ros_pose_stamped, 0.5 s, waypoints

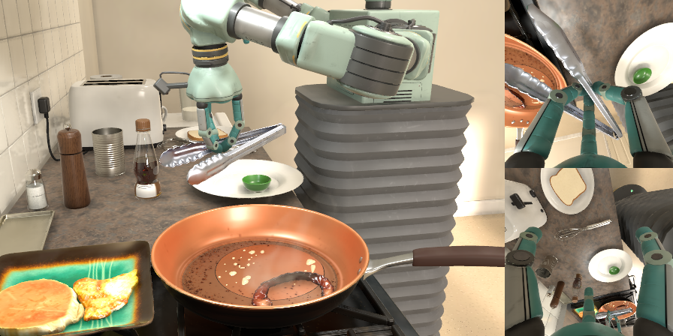R 401 -191 320, 0 0 -100, -64 77 0, 142, tips 0 -82 147, 71 41 147, -71 41 147. L 455 345 172, -8 -11 -99, 34 -94 8, 1, tips 0 15 145, 5 -2 146, -5 -3 145. Camera 537 1201 414, -16 -94 -32, -99 16 0
right_pose: {position: {x: 0.4011, y: -0.1913, z: 0.3199}, orientation: {x: 0.341, y: -0.940, z: -0.001, w: 0.001}}
right_gripper: {position: 0.1421}
right_thumb: {thumb_x: 0.0000, thumb_y: -0.0818, thumb_z: 0.1467}
right_index: {index_x: 0.0707, index_y: 0.0408, index_z: 0.1467}
right_middle: {middle_x: -0.0708, middle_y: 0.0408, middle_z: 0.1467}
left_pose: {position: {x: 0.4546, y: 0.3453, z: 0.1720}, orientation: {x: 0.982, y: 0.172, z: -0.052, w: 0.049}}
left_gripper: {position: 0.0013}
left_thumb: {thumb_x: 0.0000, thumb_y: 0.0151, thumb_z: 0.1453}
left_index: {index_x: 0.0046, index_y: -0.0023, index_z: 0.1459}
left_middle: {middle_x: -0.0051, middle_y: -0.0027, middle_z: 0.1454}

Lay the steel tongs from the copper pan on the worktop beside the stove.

right_pose: {position: {x: 0.4011, y: -0.1917, z: 0.3198}, orientation: {x: 0.341, y: -0.940, z: -0.002, w: 0.000}}
right_index: {index_x: 0.0707, index_y: 0.0407, index_z: 0.1468}
right_middle: {middle_x: -0.0707, middle_y: 0.0407, middle_z: 0.1468}
left_pose: {position: {x: 0.4861, y: 0.3051, z: 0.1340}, orientation: {x: 0.999, y: -0.044, z: 0.010, w: 0.002}}
left_gripper: {position: 0.0285}
left_thumb: {thumb_x: 0.0000, thumb_y: -0.0094, thumb_z: 0.1296}
left_index: {index_x: -0.0254, index_y: 0.0153, index_z: 0.1164}
left_middle: {middle_x: 0.0243, middle_y: 0.0134, middle_z: 0.1179}
